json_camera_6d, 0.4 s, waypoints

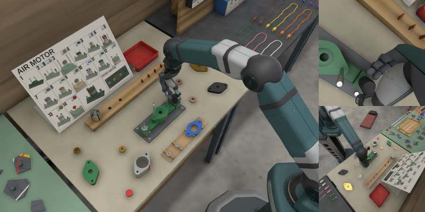R 62 -40 1126, 40 83 39, -53 -14 84, 43, tips 15 18 124, 21 75 126, 4 75 125. Base. Camera 964, 0 -58 -82
{"arm": {"position": [0.062, -0.040, 1.126], "rotation": [-0.753, 0.537, -0.380, -0.525, -0.143, 0.839], "gripper": 0.043, "thumb": [0.015, 0.018, 0.124], "index": [0.021, 0.075, 0.126], "middle": [0.004, 0.075, 0.125]}, "base": [0.000, 0.000, 0.000]}

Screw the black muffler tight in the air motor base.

{"arm": {"position": [0.062, -0.034, 1.125], "rotation": [0.027, 0.817, -0.577, -0.798, 0.365, 0.480], "gripper": 0.027, "thumb": [0.015, 0.029, 0.124], "index": [0.021, 0.069, 0.126], "middle": [0.004, 0.065, 0.125]}, "base": [0.000, 0.000, 0.000]}
